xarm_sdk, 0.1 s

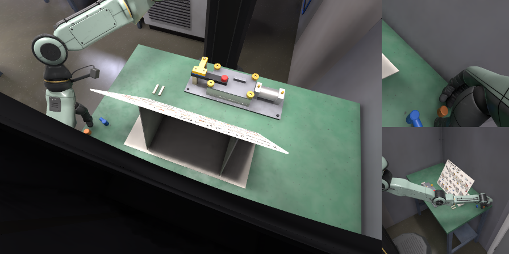R 811 -288 840, 2 0 -100, 98 18 2, 32, tips 19 31 149, 31 81 150, 8 82 150, -13 48 80. Base. Camera 914 135 1405, -37 -14 -92, -33 94 -1
arm.set_servo_cartesian([811.5, -288.2, 840.4, 178.7, 0.0, 100.2])
arm.set_gripper_position(235)
arm.move_thumb(19.5, 30.6, 148.6)
arm.move_index(30.6, 81.5, 150.0)
arm.move_middle(8.1, 81.7, 149.8)
arm.move_ring(-13.4, 48.4, 79.6)
base.move(0.0, 0.0, 0.0)

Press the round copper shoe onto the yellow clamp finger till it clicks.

arm.set_servo_cartesian([811.4, -288.3, 840.6, 178.5, 0.0, 100.0])
arm.set_gripper_position(223)
arm.move_thumb(19.4, 32.2, 148.6)
arm.move_index(30.6, 79.4, 150.0)
arm.move_middle(8.1, 80.1, 149.8)
arm.move_ring(-13.4, 48.5, 79.4)
base.move(-0.2, 0.0, 0.0)
